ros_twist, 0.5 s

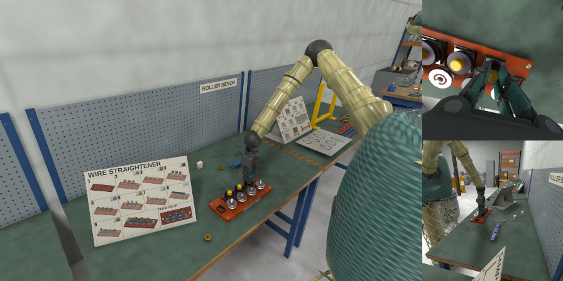R 554 -351 82, -1 -1 -100, -35 -94 1, 18. Base. Camera 290 603 808, 41 -79 -46, -88 -47 2

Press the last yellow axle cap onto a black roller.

twist: {linear: {x: 0.001, y: 0.000, z: -0.024}, angular: {x: 0.00, y: -0.01, z: 0.00}}
gripper: {position: 0.008}
cmd_vel: {linear: {x: 0.000, y: 0.000}, angular: {z: 0.000}}
